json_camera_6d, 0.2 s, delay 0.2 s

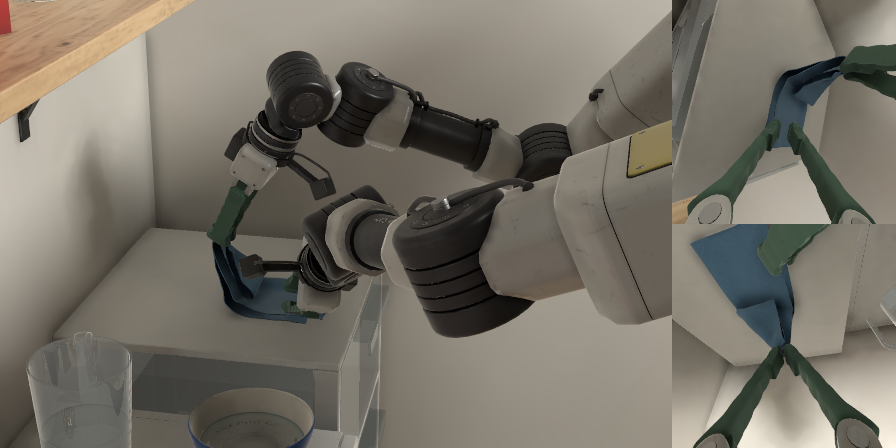R -155 11 1530, -44 72 55, -32 44 -84, 3. L -54 98 1516, -26 29 92, 8 -94 32, 12. Camera 1582, 1 -93 -38
{"right": {"position": [-0.155, 0.011, 1.530], "rotation": [0.840, 0.541, -0.036, -0.320, 0.442, -0.838], "gripper": 0.003}, "left": {"position": [-0.054, 0.098, 1.516], "rotation": [-0.962, -0.161, -0.221, 0.084, -0.942, 0.324], "gripper": 0.012}}

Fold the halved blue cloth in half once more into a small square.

{"right": {"position": [-0.155, 0.011, 1.530], "rotation": [0.840, 0.541, -0.035, -0.320, 0.442, -0.838], "gripper": 0.006}, "left": {"position": [-0.053, 0.112, 1.523], "rotation": [-0.962, -0.162, -0.221, 0.084, -0.942, 0.324], "gripper": 0.012}}
